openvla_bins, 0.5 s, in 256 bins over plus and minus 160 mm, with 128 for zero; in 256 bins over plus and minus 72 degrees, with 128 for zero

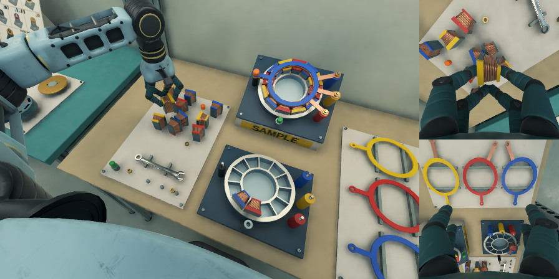R 450 59 335, 0 55 83, -38 77 -51, 112, tips 19 -66 131, 19 66 131, -19 66 131, -19 -66 131. L -135 -130 590, 0 55 84, -88 40 -26, 26, tips 19 21 130, 19 -22 131, -19 -5 130, -19 5 130. Base. Camera 1443, 0 -55 -83

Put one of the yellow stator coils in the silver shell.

128 128 128 128 128 128 255 128 128 128 128 128 128 128 128 128 128 128 128 170 163 104 127 147 157 27 128 128 129 128 129 128 128 128 128 128 128 128 128 128 128
